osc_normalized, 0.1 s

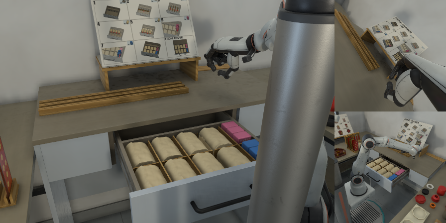R 708 -203 223, 45 2 -89, 80 45 41, 0, tips 24 51 155, 26 83 157, 9 62 106, -14 57 94, -30 56 84. Base. Camera -231 335 583, 85 -30 -44, -34 -94 -1

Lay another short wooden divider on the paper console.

[-0.087, 0.087, -0.016, -0.024, 0.040, 0.097, 1.00, 0.000, 0.000, 0.000, 0.000, 0.000, 0.000, 0.000, 0.000, 0.000, 0.000, 0.000, 0.000, 0.000, 0.000, 0.000, 0.000, 0.000, 0.000]
